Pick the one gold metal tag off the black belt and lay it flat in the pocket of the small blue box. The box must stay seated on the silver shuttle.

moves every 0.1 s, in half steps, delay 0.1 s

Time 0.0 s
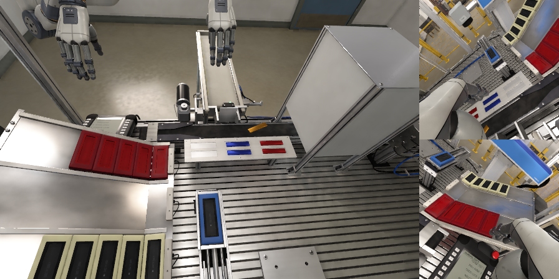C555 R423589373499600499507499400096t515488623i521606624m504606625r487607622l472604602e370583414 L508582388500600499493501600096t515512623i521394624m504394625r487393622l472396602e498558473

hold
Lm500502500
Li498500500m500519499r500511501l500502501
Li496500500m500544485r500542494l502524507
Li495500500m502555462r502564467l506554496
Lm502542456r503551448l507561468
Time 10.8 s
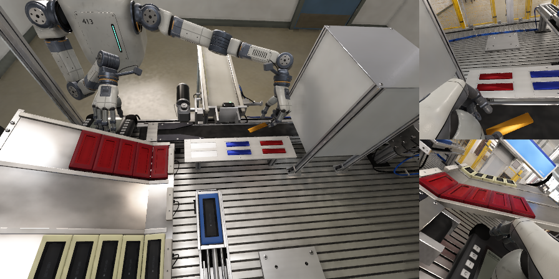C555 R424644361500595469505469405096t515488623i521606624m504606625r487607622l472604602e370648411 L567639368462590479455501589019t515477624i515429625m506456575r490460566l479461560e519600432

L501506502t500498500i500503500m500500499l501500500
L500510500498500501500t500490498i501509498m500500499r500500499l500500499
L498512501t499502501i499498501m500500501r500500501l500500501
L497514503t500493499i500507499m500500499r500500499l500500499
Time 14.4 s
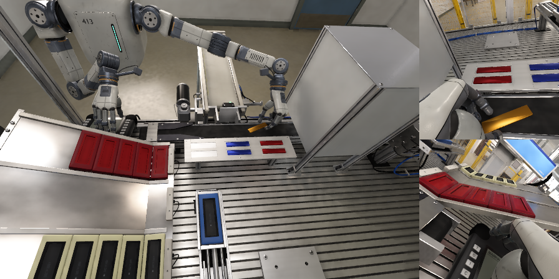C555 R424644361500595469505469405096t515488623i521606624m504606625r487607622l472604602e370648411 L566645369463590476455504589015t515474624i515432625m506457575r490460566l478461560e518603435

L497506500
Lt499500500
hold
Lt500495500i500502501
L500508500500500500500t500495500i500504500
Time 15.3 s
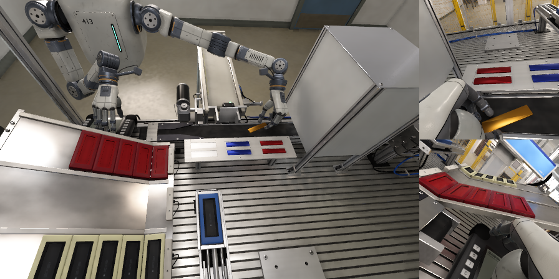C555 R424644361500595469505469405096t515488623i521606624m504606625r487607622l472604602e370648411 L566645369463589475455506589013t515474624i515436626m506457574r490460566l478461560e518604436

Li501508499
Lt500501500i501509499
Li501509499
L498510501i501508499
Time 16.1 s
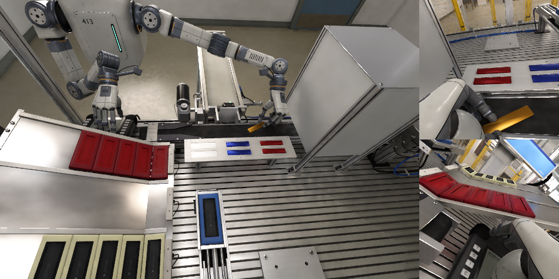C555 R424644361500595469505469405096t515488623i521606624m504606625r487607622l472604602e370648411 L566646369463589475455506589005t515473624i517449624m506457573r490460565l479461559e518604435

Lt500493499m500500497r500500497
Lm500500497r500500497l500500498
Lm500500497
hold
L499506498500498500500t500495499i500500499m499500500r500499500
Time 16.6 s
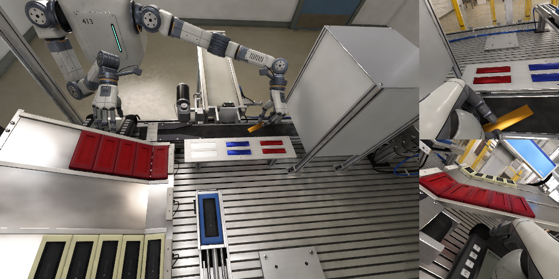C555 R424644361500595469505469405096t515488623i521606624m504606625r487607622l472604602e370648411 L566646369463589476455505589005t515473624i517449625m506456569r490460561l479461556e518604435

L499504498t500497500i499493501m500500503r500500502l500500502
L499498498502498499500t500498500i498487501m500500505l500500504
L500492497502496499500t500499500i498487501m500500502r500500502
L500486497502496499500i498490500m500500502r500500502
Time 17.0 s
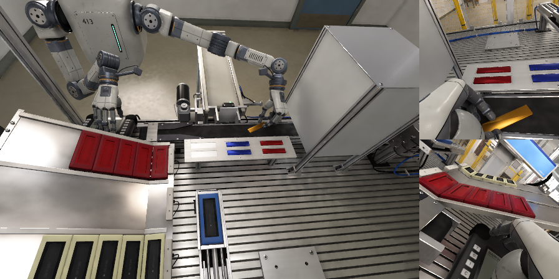C555 R424644361500595469505469405096t515488623i521606624m504606625r487607622l472604602e370648411 L566645369463590476453505588009t515472624i516439625m506456573r490460563l478461559e518604438

L500482500503496500500t500499500i499496500m500500502r500500502
L500486500503498500500i500499500m500500502r500500502
L500492500502498499500
L500496500
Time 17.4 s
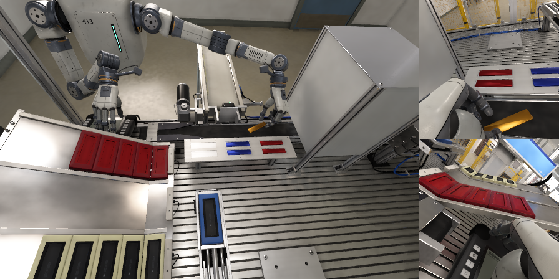C555 R424644361500595469505469405096t515488623i521606624m504606625r487607622l472604602e370648411 L566642369464590476451504587010t515471624i515435625m506456574r490460566l478461560e518603439

hold
hold
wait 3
L500500503
hold
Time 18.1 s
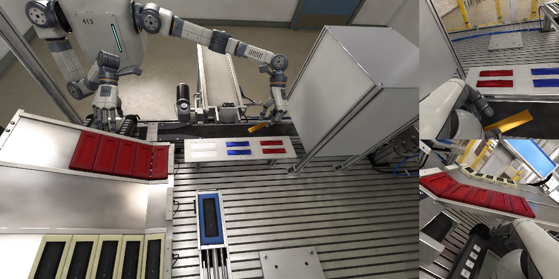C555 R424644361500595469505469405096t515488623i521606624m504606625r487607622l472604602e370648411 L566642369465590476451504587010t515471624i515435625m506456574r490460566l478461560e518603440

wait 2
Lt500501500i500499500
Lt500509501i499490502
Lt500523502i499476502
Lt500532500i499469500
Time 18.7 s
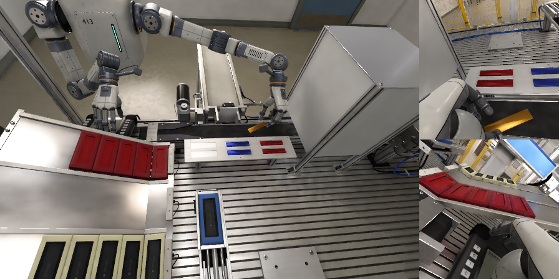C555 R424644361500595469505469405096t515488623i521606624m504606625r487607622l472604602e370648411 L566642369465590476451504587025t515480626i515424627m506456575r490460566l478461560e518603440

Lt500531498i500471497
Lt500521496i501482496
hold
Lt500504499
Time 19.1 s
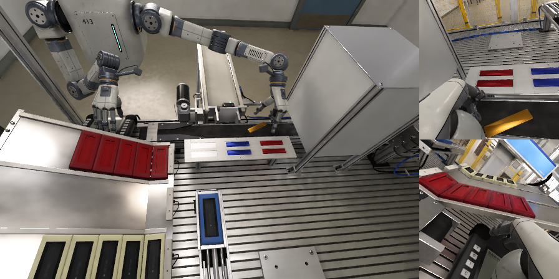C555 R424644361500595469505469405096t515488623i521606624m504606625r487607622l472604602e370648411 L566642369465590476451504587069t515511623i515398625m506456575r490460566l478461560e518603440

hold
Lt500490502i500506501
Lt500483500i500512500
Li500510500
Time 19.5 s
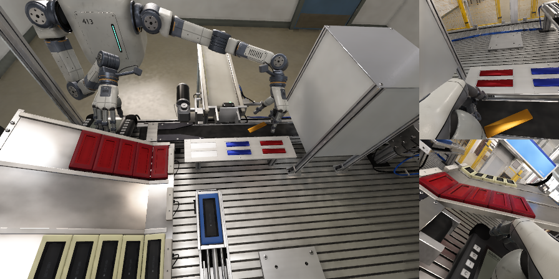C555 R424644361500595469505469405096t515488623i521606624m504606625r487607622l472604602e370648411 L566642369465590476451504587058t515503625i515405627m506456575r490460566l478461560e518603440

Lt500490495i500506498
Lt501490489i500508488
Lt501489484i501512482
Lt501490487i501510484
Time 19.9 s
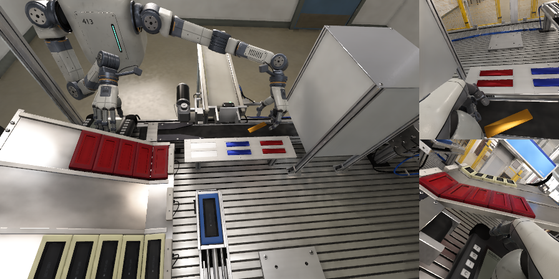C555 R424644361500595469505469405096t515488623i521606624m504606625r487607622l472604602e370648411 L566642369465590476451504587034t516487614i516419615m506456575r490460566l478461560e518603440

Lt501490492i501509492
Lt499499499i499499501m500500499
Lt500495499i500504499m500500498r500500498l501500498
Lt500497500i500504500m500501500r499500500l501500500
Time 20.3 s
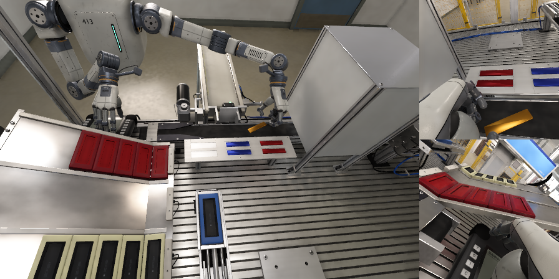C555 R424644361500595469505469405096t515488623i521606624m504606625r487607622l472604602e370648411 L566642369465590476451504587025t516481607i516424609m506456574r490460566l479461559e518603440

Li501501498m500500501r500500501
Lt500502500i500501500m500500501r500500501l500500501
Lt500499499i500504499m500500499r500500499l500500499
Lt500503500i500501500m500500499r500499500l500501500
Lt500497499i500504499m500500499r500500499l500500499
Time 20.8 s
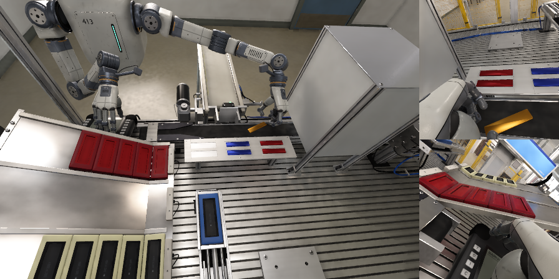C555 R424644361500595469505469405096t515488623i521606624m504606625r487607622l472604602e370648411 L566642369465590476451504587020t516478606i517429607m506457574r490460565l479461559e518603440

Lt500499500i500501500m500500501r500500501l500500501
Lt501496499i501504499m500500499r500500499l500500499
Lt501500501i500499501m500500501r500500501l500500501
L498500501t500500501
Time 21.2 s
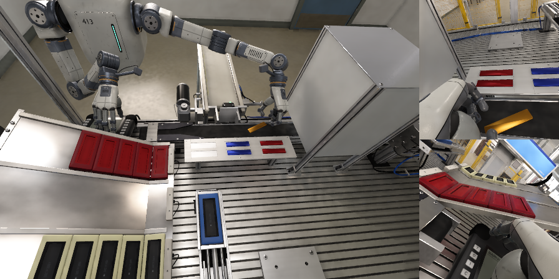C555 R424644361500595469505469405096t515488623i521606624m504606625r487607622l472604602e370648411 L566642369465590476451504587017t517476606i517432607m506457573r490460565l478461559e518603440

hold
L500502500
L500502500
hold
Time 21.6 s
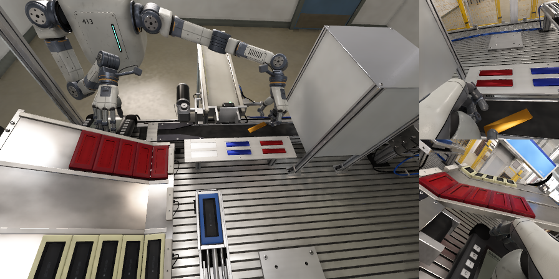C555 R424644361500595469505469405096t515488623i521606624m504606625r487607622l472604602e370648411 L566642369465590476451504587018t517476607i517430608m506457574r490460566l478461560e518603440

hold
L500502500
L500502500502500499500
L500502500
L498502501
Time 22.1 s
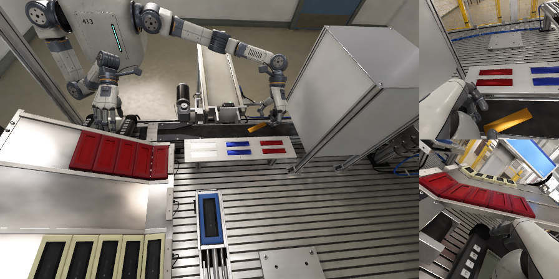C555 R424644361500595469505469405096t515488623i521606624m504606625r487607622l472604602e370648411 L566642370465591477451503587018t517476607i517430608m506457574r490460566l478461560e518603440

hold
L500502500
L500502500
hold
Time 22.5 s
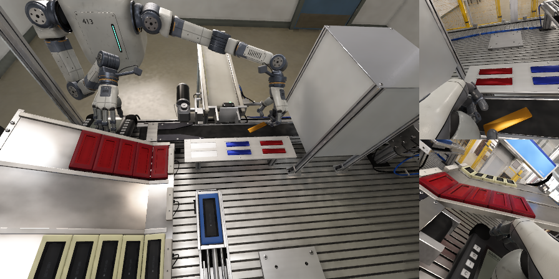C555 R424644361500595469505469405096t515488623i521606624m504606625r487607622l472604602e370648411 L566643370465591477451503587018t517476607i517430608m506457574r490460566l478461560e518603440

L500502500500498500500
hold
L498502501502500499500
hold
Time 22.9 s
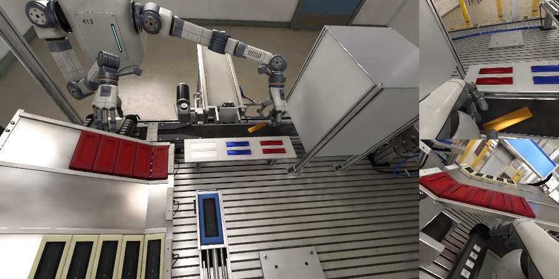C555 R424644361500595469505469405096t515488623i521606624m504606625r487607622l472604602e370648411 L565643370465591477450503587018t517476607i517430608m506457574r490460566l478461560e518603441

L500502500
hold
hold
hold
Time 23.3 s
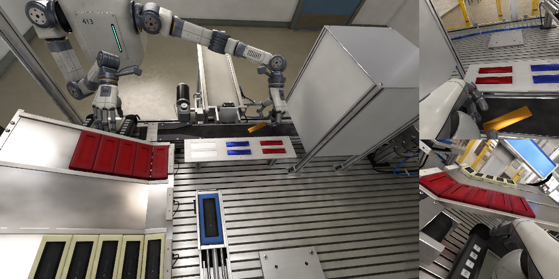C555 R424644361500595469505469405096t515488623i521606624m504606625r487607622l472604602e370648411 L565643370466591477451503587018t517476607i517430608m506457574r490460566l478461560e518603441

L500502500
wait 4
Lt500498499i500502499
L500502500t500495498i500504498m500500498r500500498l501500498
L500506500t500498499i500502499m500500499r500500499l501500500
L500508500500498500500t500497499i500503499m500500498r500500498l500500499
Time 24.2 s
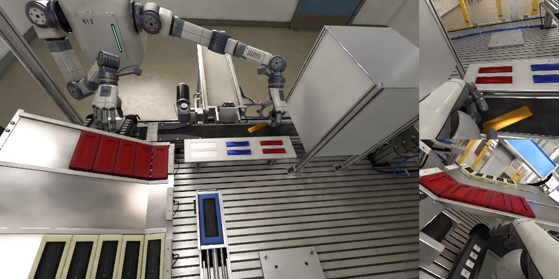C555 R424644361500595469505469405096t515488623i521606624m504606625r487607622l472604602e370648411 L565644370466591477451503587014t517474606i517432607m506457573r490460565l479461559e518604441

L499508498t501501501i500499501m500500501r500500501l500500501
L499510498502500499500
L499512498500500497500t500502501
L499512498
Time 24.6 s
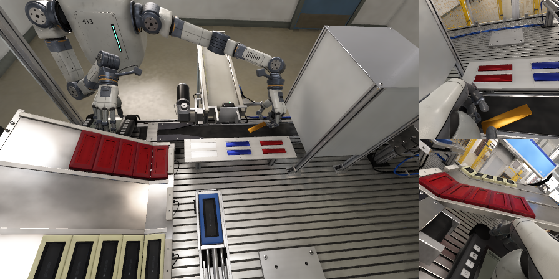C555 R424644361500595469505469405096t515488623i521606624m504606625r487607622l472604602e370648411 L565646370466591477450503587014t518474606i517432607m506457574r490460566l479461560e518605441

L500512500
L499512498
L499510498502498499500
L499508498
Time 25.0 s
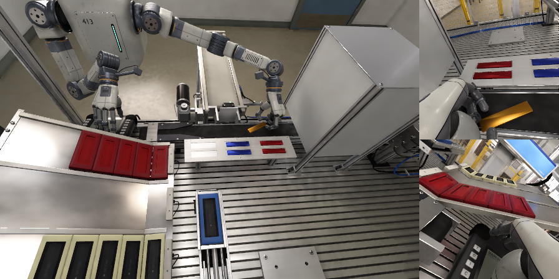C555 R424644361500595469505469405096t515488623i521606624m504606625r487607622l472604602e370648411 L565649369467592477450503586015t517474606i517432607m506457574r490460566l479461560e517606442

L500504500
L500504500
hold
hold
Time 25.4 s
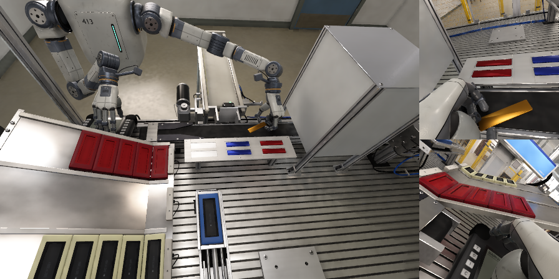C555 R424644361500595469505469405096t515488623i521606624m504606625r487607622l472604602e370648411 L565650369468592477449503586015t517474606i517432607m506457574r490460566l479461560e517607442

hold
L500504500499500498500
hold
L500506500499502498500
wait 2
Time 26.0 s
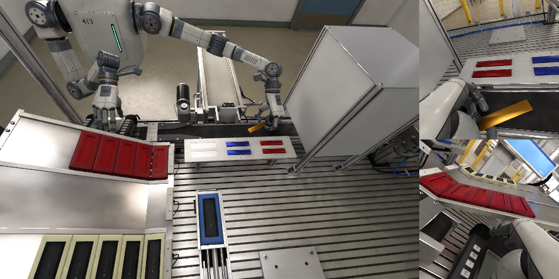C555 R424644361500595469505469405096t515488623i521606624m504606625r487607622l472604602e370648411 L565650369469592476450505586015t517474606i517432607m506457574r490460566l479461560e517607442

Lt500496501i500505501
hold
Lt500496501i500505500
Li501506499
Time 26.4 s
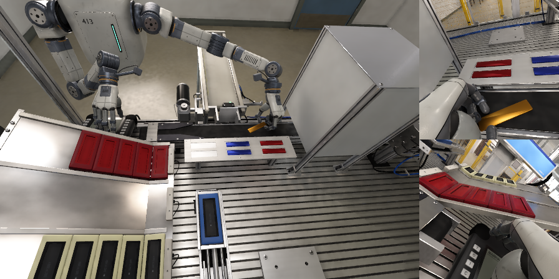C555 R424644361500595469505469405096t515488623i521606624m504606625r487607622l472604602e370648411 L565650369469592476450505586009t518471606i518436608m506457574r490460566l479461560e517607442

Li501506499
Lt500498500i501505500
Lt499501500i500501499
Lt499498499i500503498m500500498r500500498l500500498
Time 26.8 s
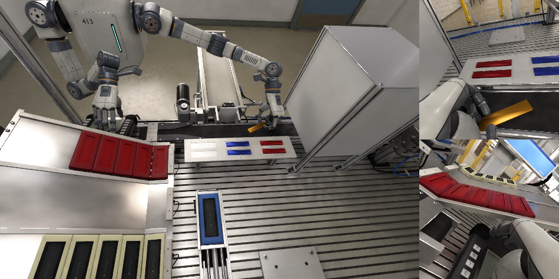C555 R424644361500595469505469405096t515488623i521606624m504606625r487607622l472604602e370648411 L565650369469592476450505586007t518470606i518439609m506457574r490460566l479461560e517607442

Lm500500497r500500497
Lt500497499i501505498m500500497l501500497
Lm500500497r500500497
Lm500500497r500500497l501499497
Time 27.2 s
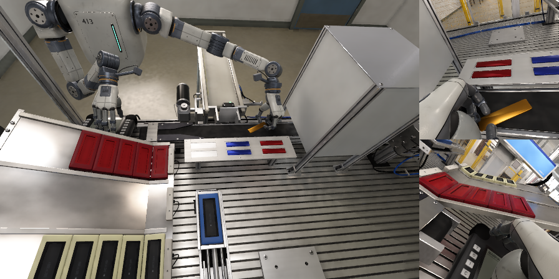C555 R424644361500595469505469405096t515488623i521606624m504606625r487607622l472604602e370648411 L565650369469592476450505586007t519469606i518439608m506457571r490460563l479461557e517607442

Lm500500497
Lm500500497r500500497l500500498
Lt499498499m500500497l500500498
hold
Lm500499498r500499499
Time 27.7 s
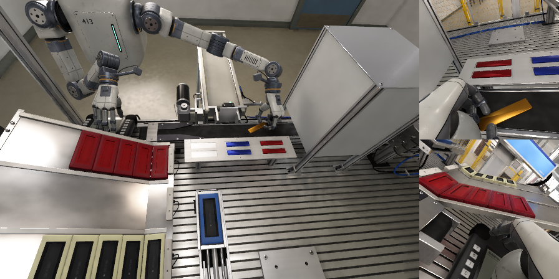C555 R424644361500595469505469405096t515488623i521606624m504606625r487607622l472604602e370648411 L565650369469592476450505586007t519469606i518439609m506456565r491460559l479460553e517607442

Ll500499499
L500502500
L500498500r499499499
L500490500
L500484500t499499499i501505498
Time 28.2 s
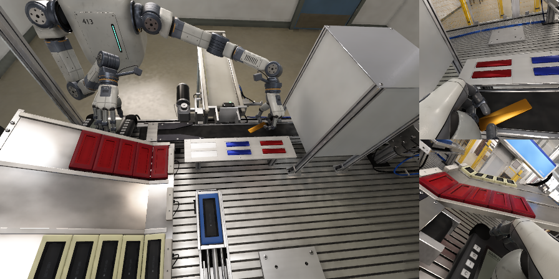C555 R424644361500595469505469405096t515488623i521606624m504606625r487607622l472604602e370648411 L565649369469592477450505586007t518469607i518439609m506456565r490459558l478459553e517607442

L500480500i500504498m500500501r500500501l500500501
L500482500m500500502r500500502
L500486500l500501502
L500488500i501504498m500500502e504490502
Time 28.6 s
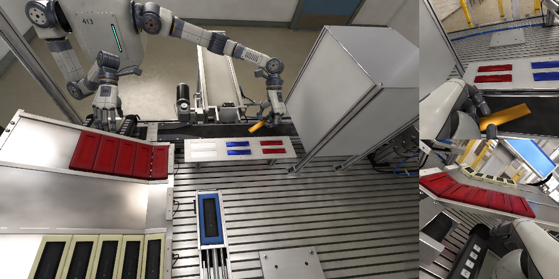C555 R424644361500595469505469405096t515488623i521606624m504606625r487607622l472604602e370648411 L565645369469592477450505586007t518469607i518439608m506456566r490459559l478459554e518605443

Le504490502
hold
L500500500
hold
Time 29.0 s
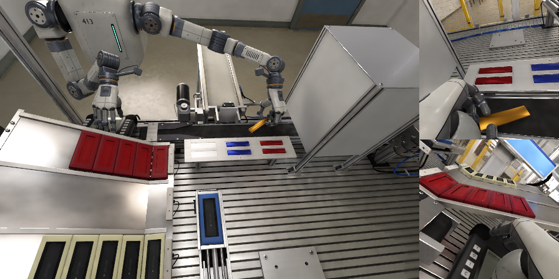C555 R424644361500595469505469405096t515488623i521606624m504606625r487607622l472604602e370648411 L565644369469592477450505586007t518469607i518439608m506456567r490459560l478460555e518604443

Lt500498498r500500501l501500500
Lt500496497i501506497m500500499r500500499l501499499
Lt500495497m500500497r500499498l501499498
Li501507496
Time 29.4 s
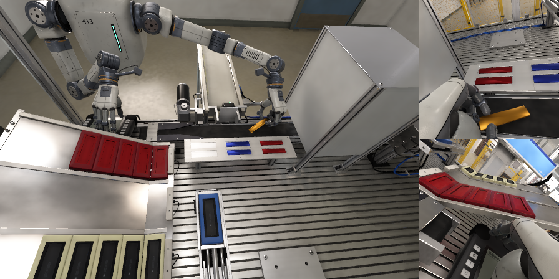C555 R424644361500595469505469405096t515488623i521606624m504606625r487607622l472604602e370648411 L565644369469592477450505586007t518469607i518439608m506456566r490458559l479459554e518604443

Lm500500497r500499497l500499498
hold
hold
hold
hold
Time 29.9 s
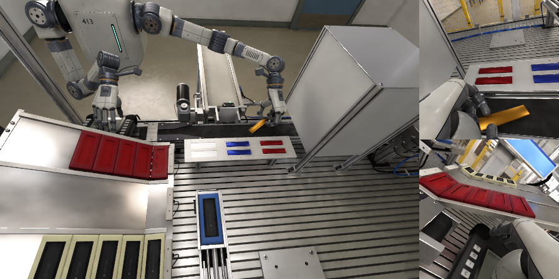C555 R424644361500595469505469405096t515488623i521606624m504606625r487607622l472604602e370648411 L565644369469592477450505586007t518469607i518439608m506456563r490458557l478458552e518604443

L500498500
L500494500
L500492500
L500492500
L500492500
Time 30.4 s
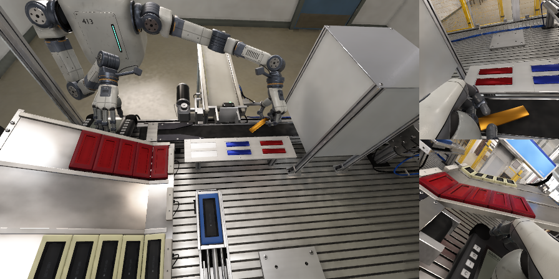C555 R424644361500595469505469405096t515488623i521606624m504606625r487607622l472604602e370648411 L565643369469592477450505586007t518469607i518439608m506456563r490458557l478458552e518603443

L500492500
hold
L500498500
hold
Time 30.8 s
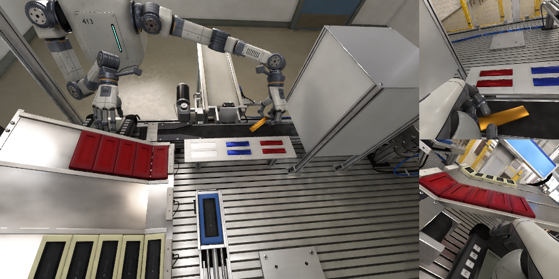C555 R424644361500595469505469405096t515488623i521606624m504606625r487607622l472604602e370648411 L565642369469592477450505586007t518469607i518439608m506456563r490458557l478458552e518603443

hold
L500498500
L500496500
L500492500
L500486497
L499482493500498503500
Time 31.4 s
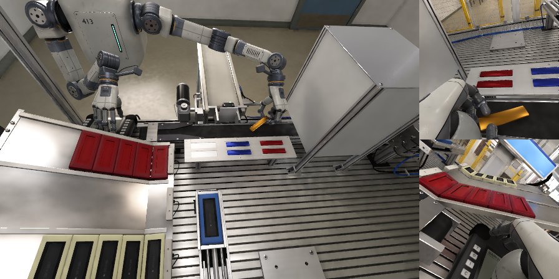C555 R424644361500595469505469405096t515488623i521606624m504606625r487607622l472604602e370648411 L565640369469592477450505586007t518469607i518439608m506456563r490458557l478458552e518602443

L497480487500496503500
L495480478498494501500
L496476470498492501500
L495474463500492503500
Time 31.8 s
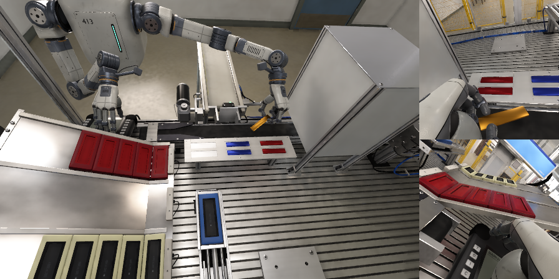C555 R424644361500595469505469405096t515488623i521606624m504606625r487607622l472604602e370648411 L564636365468591475447505585007t518469607i518439608m506456563r490458557l478458552e519600442

L493474457498490504500
L492474452495488504500
L488476448497486505500
L486478442498486504500
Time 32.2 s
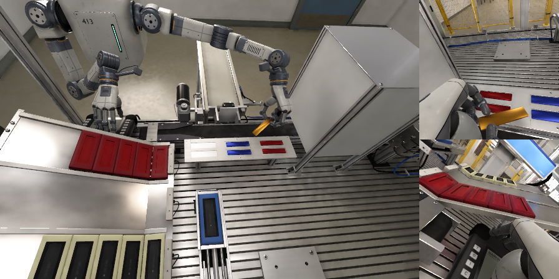C555 R424644361500595469505469405096t515488623i521606624m504606625r487607622l472604602e370648411 L563630355468590471440504580007t518469607i518439608m506456563r490458556l478458552e520597436

L485480437498484504500
L481484433495482504500
L479486430494482505500
L475490428494482505500
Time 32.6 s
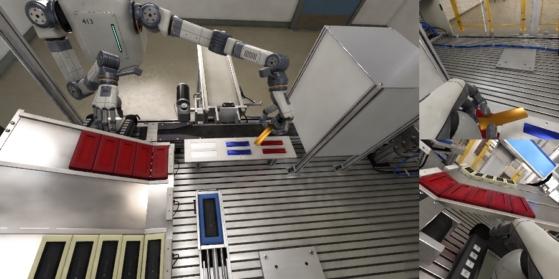C555 R424644361500595469505469405096t515488623i521606624m504606625r487607622l472604602e370648411 L559626341468588466430503572007t518469607i518439608m506456563r490458556l478458552e518600426

L472494427495480507500
L469498427495478507500
L466500427494478505500
L465500428494478505500
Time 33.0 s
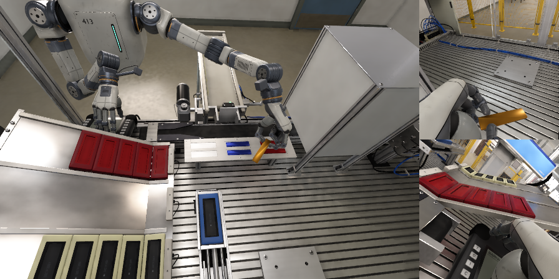C555 R424644361500595469505469405096t515488623i521606624m504606625r487607622l472604602e370648411 L552625324470585457420502560007t518469607i518439608m506456563r490458556l478458552e513602415

L462500431494478505500
L459500433493478503500
L458500436493478503500
L456502440493476503500
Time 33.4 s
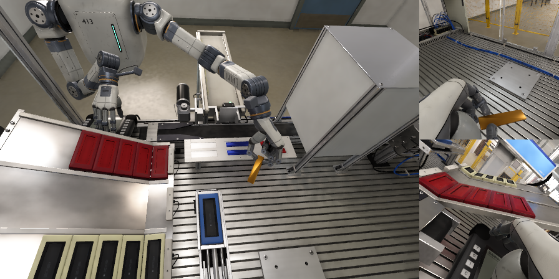C555 R424644361500595469505469405096t515488623i521606624m504606625r487607622l472604602e370648411 L544625309475582449411502546007t518469607i518439608m506456563r490458556l478458552e507603405

L455502444493476503500
L453502448493478503500
L453502451493480503500
L452502454493480503500
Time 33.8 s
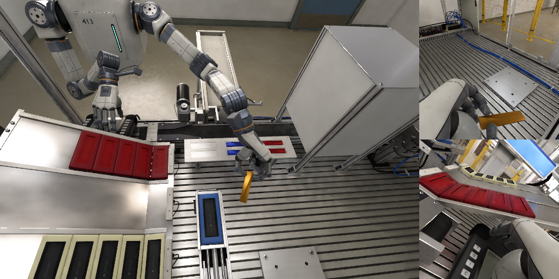C555 R424644361500595469505469405096t515488623i521606624m504606625r487607622l472604602e370648411 L534625297482579441405501530007t518469607i518439608m506456563r490458556l478458552e499604396

L452502459494480502500
L455504467494480502500
L456506471494482502500
L457506476494484502500
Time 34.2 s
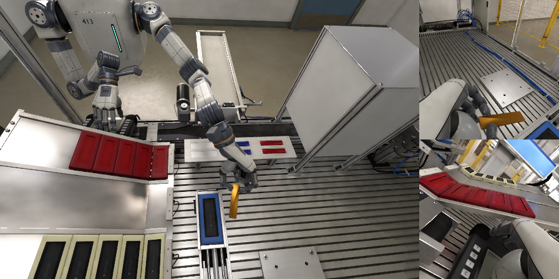C555 R424644361500595469505469405096t515488623i521606624m504606625r487607622l472604602e370648411 L524626288490575435401500515007t518469607i518439608m506456563r490458556l478458552e491605388

L460504479494486502500
L465504482496486501500
L467504485496486501500
L470504488496490501500
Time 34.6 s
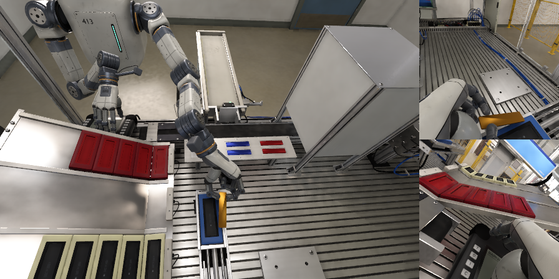C555 R424644361500595469505469405096t515488623i521606624m504606625r487607622l472604602e370648411 L516626283497573431400499504007t518469607i518439608m506456563r490458556l478458552e484605384

L474504490497492500500
L478504492497492500500i501507497m500499499r500499499l500500499e487492490
L483502495498494501500e492494493
L490500498
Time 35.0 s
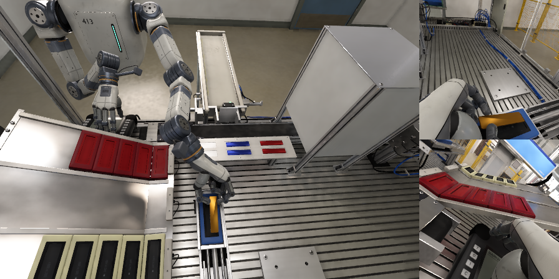C555 R424644361500595469505469405096t515488623i521606624m504606625r487607622l472604602e370648411 L510627281502571429400499497007t518469607i518439608m506455563r490457556l478458551e481604382

L493500498500498500500
hold
hold
hold
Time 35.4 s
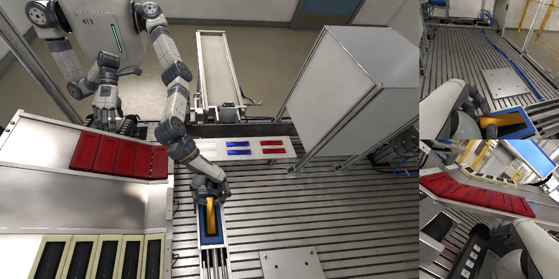C555 R424644361500595469505469405096t515488623i521606624m504606625r487607622l472604602e370648411 L509627281502571429400499496007t518469607i518439609m506455563r490457556l478458551e480604382

L500502500
L500504500500500497500
L498506501501500494500
L498506501503500495500
L500508500505500496500
